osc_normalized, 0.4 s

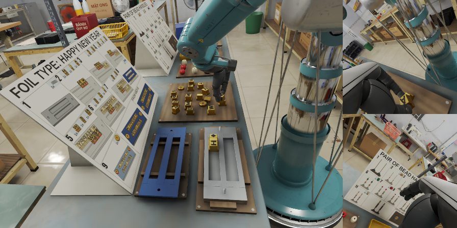R 464 -89 320, 0 0 -100, 100 0 0, 96, tips 15 -12 123, 21 106 124, 4 106 125. L 286 270 51, 0 0 -100, 18 98 0, 5, tips 15 -32 124, 16 -60 126, 6 -44 65. Base. Camera 170 821 379, 38 -73 -56, -92 -38 -13

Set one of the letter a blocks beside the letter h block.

[0.000, 0.000, 0.000, 0.000, 0.000, 0.000, -1.00, 0.000, 0.000, 0.000, 0.000, 0.000, 0.000, 0.000, 0.000, 0.000, -0.007, 0.091, -0.003, -0.007, 0.006, -0.132, 1.00, 0.000, 0.000, 0.000, 0.000, 0.000, 0.000, 0.000, 0.000, 0.000, 0.000, 0.000, 0.000]
